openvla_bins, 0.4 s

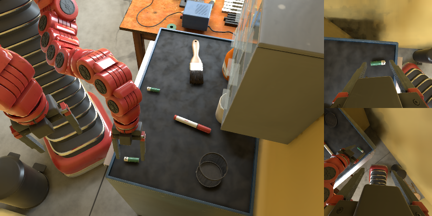R -238 70 588, 2 48 87, -86 45 -23, 80. L -100 152 808, -1 75 66, -100 -7 6, 68. Camera 814, -2 -49 -87

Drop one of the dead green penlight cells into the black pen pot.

128 128 128 128 128 128 255 128 133 135 128 128 128 217
